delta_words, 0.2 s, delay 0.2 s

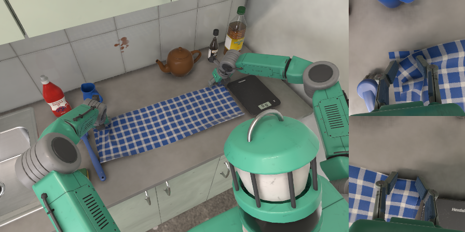R 200 866 859, -15 93 34, 91 0 41, 40. L -318 865 612, -16 91 38, 92 0 40, 41. Base. Camera 884, 0 80 60, 100 0 0

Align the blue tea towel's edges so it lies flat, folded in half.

R left 2 up 54 near 2 tipaway 0 open 1 L right 3 up 54 tipaway 0 B500500500
